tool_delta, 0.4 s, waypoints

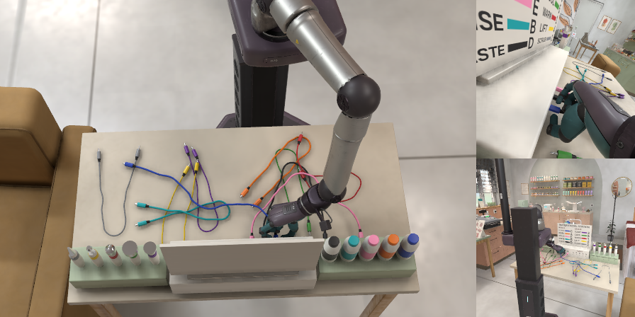R 84 1747 601, -20 91 -35, -97 -22 -1, 13, tips 17 27 107, 17 67 108, 7 43 71, -10 41 62, -22 40 55. Base. Camera 2581, -1 90 44, 100 1 0

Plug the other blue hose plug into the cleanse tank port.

R490508462505499503499t500500500i500500500m500500503r500500503l500500502
